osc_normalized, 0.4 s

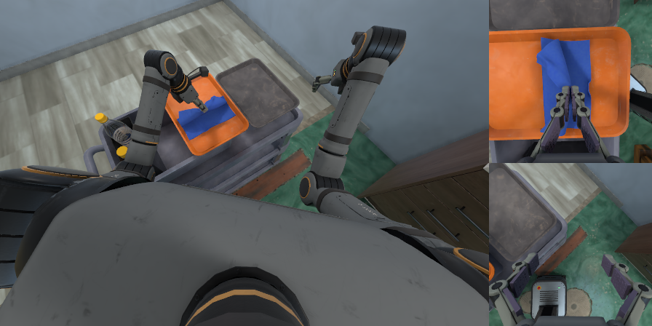R 583 -192 1101, 44 -5 -90, -1 -100 5, 106. L 515 269 988, 21 -22 -95, -72 -70 0, 2. Camera 109 12 1527, 35 7 -93, 20 -98 0

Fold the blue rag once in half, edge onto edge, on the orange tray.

[0.000, 0.000, 0.000, 0.000, 0.000, 0.000, -1.00, -0.049, -0.043, -0.098, 0.000, 0.000, 0.000, 1.00]
